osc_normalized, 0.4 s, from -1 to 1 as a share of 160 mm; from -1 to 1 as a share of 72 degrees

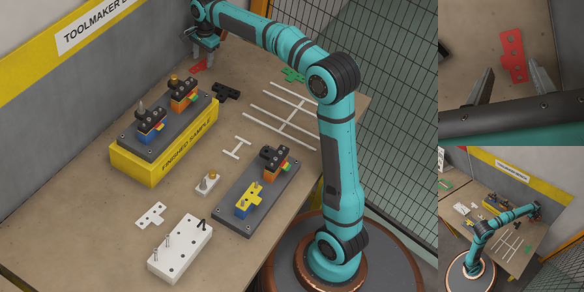R 740 -332 38, 0 0 -100, 95 -30 0, 56. Camera 147 1043 1292, 22 -62 -76, -91 -41 7

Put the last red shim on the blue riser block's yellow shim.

[0.009, -0.004, -0.091, 0.000, 0.000, 0.000, -0.01]
